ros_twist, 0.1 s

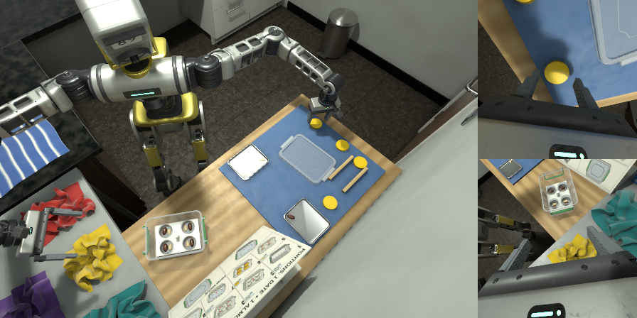R 511 -226 199, -1 71 -71, 100 1 0, 110. L 127 657 50, 0 0 -100, 1 -100 0, 66. Base. Camera 725 230 960, -45 6 -89, 15 99 -1

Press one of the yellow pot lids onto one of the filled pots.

right_twist: {linear: {x: 0.000, y: 0.000, z: 0.000}, angular: {x: 0.00, y: 0.00, z: 0.00}}
right_gripper: {position: 0.110}
left_twist: {linear: {x: 0.000, y: 0.000, z: 0.000}, angular: {x: 0.00, y: 0.00, z: 0.00}}
left_gripper: {position: 0.066}
cmd_vel: {linear: {x: 0.000, y: 0.000}, angular: {z: 0.00}}
